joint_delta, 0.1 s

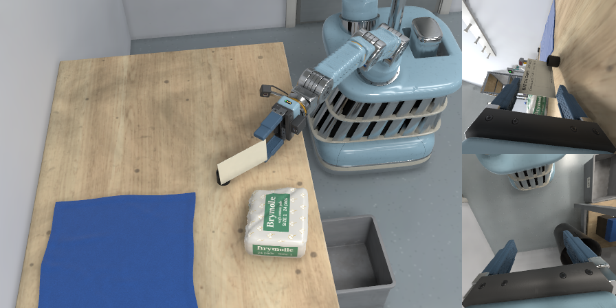R joints -46 32 -7 53 -12 107 37, 451 18 899, 0 0 -100, 0 100 0, 94. L joints 46 34 2 29 -10 17 84, 557 846 958, 67 74 -9, -6 -7 -100, 75. Torso joints 250. Camera 648 1740 1971, -1 -65 -76, -100 8 -5

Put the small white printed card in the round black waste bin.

L525491566519521499436489
